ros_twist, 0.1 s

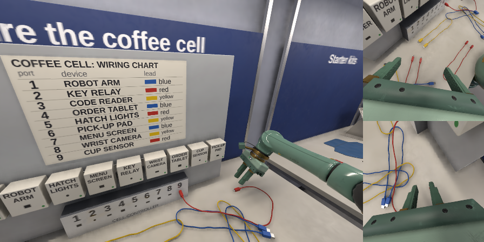R 507 -468 92, 15 48 -87, 95 -31 -1, 29. L 424 316 216, 29 -57 -77, -89 -45 0, 110. Base. Head -24 20. Camera 173 -38 541, 86 -38 -34, -40 -92 0

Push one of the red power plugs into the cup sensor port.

right_twist: {linear: {x: -0.002, y: -0.110, z: -0.016}, angular: {x: 0.03, y: -0.01, z: 0.56}}
right_gripper: {position: 0.029}
left_twist: {linear: {x: 0.000, y: 0.000, z: 0.000}, angular: {x: 0.00, y: 0.00, z: 0.00}}
left_gripper: {position: 0.110}
cmd_vel: {linear: {x: 0.000, y: 0.000}, angular: {z: 0.00}}
head: {pan: 0.00, tilt: 0.00}
